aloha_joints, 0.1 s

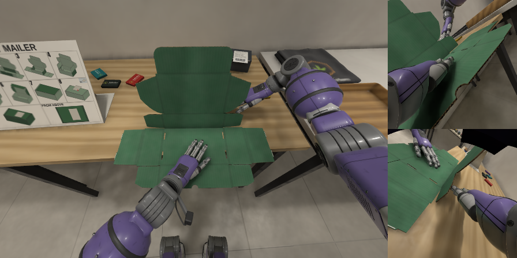R joints 79 27 -27 52 75 -92 -85, 582 -226 799, 0 1 -100, 2 100 1, 30, tips 56 103 74, 27 143 97, 4 153 102, -18 145 98. L joints 11 21 -38 126 -16 -45 23, 354 3 735, 31 -15 -94, -84 43 -35, 29, tips 56 -104 74, 27 -143 97, 4 -153 102, -18 -145 97. Torso joints 393. Base. Head 0 55. Camera 170 0 1261, 57 0 -82, 0 -100 0
[0.194, 0.363, -0.667, 2.203, -0.271, -0.783, 0.402, 0.31, 0.056, -0.104, 0.074, 0.027, -0.143, 0.097, 0.004, -0.153, 0.102, -0.018, -0.145, 0.097, 1.381, 0.478, -0.468, 0.908, 1.310, -1.603, -1.479, 0.31, 0.056, 0.103, 0.074, 0.027, 0.143, 0.097, 0.004, 0.153, 0.102, -0.018, 0.145, 0.098, 0.393, 0.000, 0.000, 0.000, 0.000, 0.959]

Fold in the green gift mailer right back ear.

[0.217, 0.358, -0.670, 2.187, -0.236, -0.843, 0.394, 0.15, 0.056, -0.104, 0.074, 0.027, -0.140, 0.099, 0.002, -0.137, 0.117, -0.017, -0.144, 0.099, 1.389, 0.574, -0.534, 1.002, 1.272, -1.627, -1.429, 0.30, 0.055, 0.104, 0.074, 0.027, 0.143, 0.097, 0.004, 0.153, 0.102, -0.018, 0.145, 0.098, 0.392, 0.000, 0.000, 0.000, 0.003, 0.957]
